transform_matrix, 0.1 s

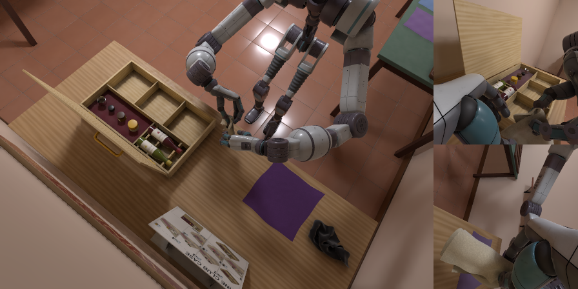R 745 4 1080, 54 63 -57, -76 65 0, 3, tips 22 48 152, 29 71 154, 5 73 154. L 789 52 1067, -43 -51 -74, -76 65 0, 41, tips 22 -28 153, 30 -89 154, 6 -90 154. Base. Camera 1326 247 2197, -36 -18 -91, -60 80 8
right matrix: -0.369 -0.760 0.535 0.745 -0.432 0.650 0.626 0.004 -0.823 0.000 -0.568 1.080; gripper: 0.003; thumb: 0.022 0.048 0.152; index: 0.029 0.071 0.154; middle: 0.005 0.073 0.154
left matrix: -0.483 -0.760 -0.434 0.789 -0.562 0.650 -0.512 0.052 0.671 -0.003 -0.741 1.067; gripper: 0.041; thumb: 0.022 -0.028 0.153; index: 0.030 -0.089 0.154; middle: 0.006 -0.090 0.154
base: 0.000 0.000 0.000

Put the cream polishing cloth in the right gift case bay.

right matrix: -0.369 -0.758 0.537 0.745 -0.431 0.652 0.624 0.004 -0.824 -0.001 -0.567 1.080; gripper: 0.000; thumb: 0.022 0.054 0.150; index: 0.029 0.065 0.152; middle: 0.006 0.071 0.153
left matrix: -0.483 -0.760 -0.435 0.783 -0.562 0.650 -0.512 0.047 0.672 -0.003 -0.741 1.054; gripper: 0.027; thumb: 0.022 -0.033 0.152; index: 0.030 -0.083 0.154; middle: 0.006 -0.088 0.154
